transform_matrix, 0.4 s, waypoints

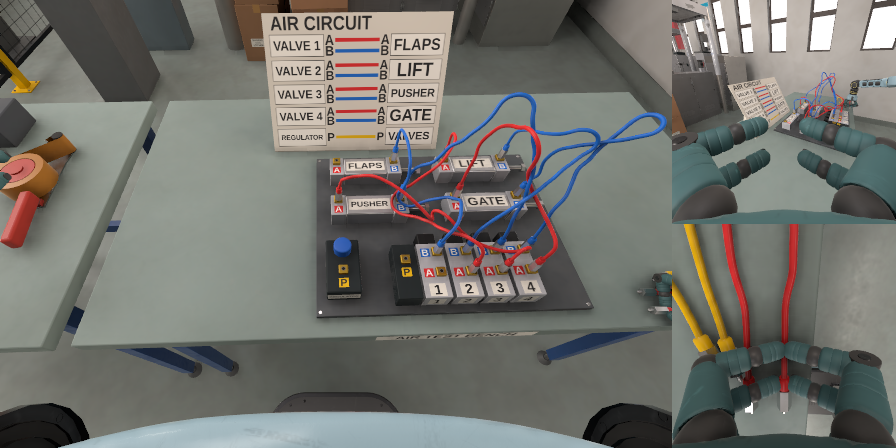R 307 -643 812, 1 -8 -100, -100 -3 -1, 0, tips 19 -6 109, 19 7 108, -19 11 107, -19 -10 107. L 415 425 1123, 49 -87 0, -87 -49 1, 26, tips 19 21 109, 19 -21 109, -19 -21 109, -19 21 109. Base. Head 0 57. Camera 120 1 1410, 54 0 -84, 0 -100 0
right matrix: 0.032 -0.999 0.011 0.307 -0.996 -0.033 -0.084 -0.643 0.084 -0.008 -0.996 0.812; gripper: 0.000; thumb: 0.019 -0.006 0.109; index: 0.019 0.007 0.108; middle: -0.019 0.011 0.107; ring: -0.019 -0.010 0.107
left matrix: 0.006 -0.872 0.489 0.415 0.003 -0.489 -0.872 0.425 1.000 0.007 0.000 1.123; gripper: 0.026; thumb: 0.019 0.021 0.109; index: 0.019 -0.021 0.109; middle: -0.019 -0.021 0.109; ring: -0.019 0.021 0.109
base: 0.000 0.000 0.000
head: 0.000 0.997

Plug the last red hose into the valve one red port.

right matrix: 0.024 -1.000 -0.003 0.307 -0.996 -0.024 -0.089 -0.643 0.089 0.005 -0.996 0.824; thumb: 0.019 0.003 0.102; index: 0.019 -0.005 0.098; middle: -0.019 -0.002 0.099; ring: -0.019 0.003 0.099
left matrix: 0.006 -0.872 0.489 0.415 0.003 -0.489 -0.872 0.424 1.000 0.007 0.000 1.123; gripper: 0.027; thumb: 0.019 0.020 0.109; index: 0.019 -0.022 0.109; middle: -0.019 -0.022 0.109; ring: -0.019 0.022 0.109
head: -0.002 0.996
